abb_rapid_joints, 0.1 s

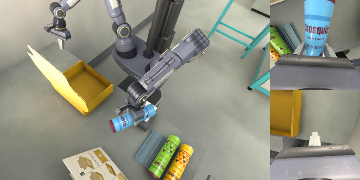R joints 28 7 7 103 -13 50 -32, 427 -382 162, 25 6 -97, 25 -97 0, 0. L joints 0 24 3 91 -27 64 -10, 495 257 154, 7 5 -100, -40 -91 -8, 66. Torso joints 436. Base. Camera 785 397 927, -47 -26 -84, -62 77 11
T_ROB_R: MoveAbsJ [27.9,6.9,6.7,103.5,-13.1,50.5,-31.9], vmax, fine, tool0;
T_ROB_R: g_MoveTo 0.0;
T_ROB_L: MoveAbsJ [-0.3,24.0,2.7,91.5,-27.3,64.3,-9.9], vmax, fine, tool0;
T_ROB_L: g_MoveTo 65.9;
Set_torso [436.1];
Set_base [0.0,0.0,0.0];

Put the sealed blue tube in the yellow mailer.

T_ROB_L: MoveAbsJ [-5.5,25.0,5.3,94.1,-29.8,62.9,-9.7], vmax, fine, tool0;
T_ROB_L: g_MoveTo 58.3;
